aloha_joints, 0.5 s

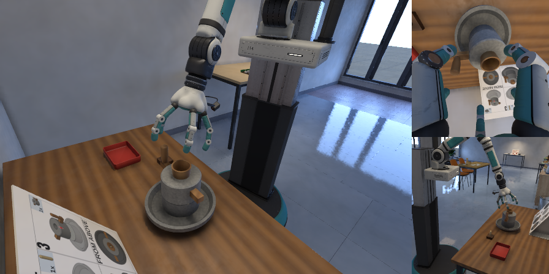R joints 1 45 108 0 4 -18, 656 -12 983, 39 -1 -92, 88 29 37, 140, tips 0 -78 146, 74 -24 147, 46 63 147, -46 63 147, -74 -24 147. Torso joints 869. Base. Camera 1055 334 1297, -73 -47 -50, -57 82 7
[0.021, 0.788, 1.879, -0.008, 0.075, -0.308, 0.89, 0.000, -0.078, 0.146, 0.074, -0.024, 0.147, 0.046, 0.063, 0.147, -0.046, 0.063, 0.147, -0.074, -0.024, 0.147, 0.869, 0.000, 0.000, 0.000]

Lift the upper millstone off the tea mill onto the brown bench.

[-0.030, 0.995, 1.433, -0.004, 0.704, -0.329, 0.89, 0.000, -0.079, 0.146, 0.075, -0.024, 0.147, 0.046, 0.063, 0.146, -0.046, 0.063, 0.146, -0.075, -0.024, 0.147, 0.869, 0.000, 0.000, 0.000]
